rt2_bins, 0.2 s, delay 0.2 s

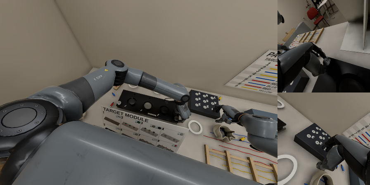R 451 -400 106, 0 1 -100, 100 2 0, 52, tips 17 12 124, 27 81 124, 6 81 125, -13 40 67. L 386 -178 57, 0 0 -100, 62 78 0, 11, tips 16 -27 123, 25 -65 125, 6 -45 64, -14 -43 56. Base. Head 17 57. Camera 117 19 685, 52 16 -84, 29 -96 0

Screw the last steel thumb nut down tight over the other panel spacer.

0 128 128 128 128 128 128 118 128 128 128 128 128 128 128 128 128 128 128 128 128 128 128 129 128 114 255 128 128 128 128 128 128 128 128 128 128 128 128 128 128 128 128 128
